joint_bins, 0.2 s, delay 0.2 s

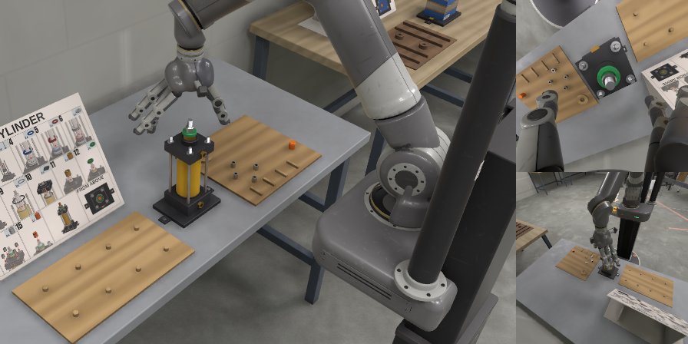R joints -14 32 -17 98 -5 60 -82, 623 2 222, 0 0 -100, 53 85 0, 152, tips 0 -91 177, 30 124 157, 0 89 178, -30 124 157. Torso joints 829. Base. Camera -253 967 1101, 44 -65 -62, -78 -62 10

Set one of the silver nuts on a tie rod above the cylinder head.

139 124 129 128 123 133 108 245 128 133 128 128 128 127 128 126 127 128 129 128 128 128 128 128
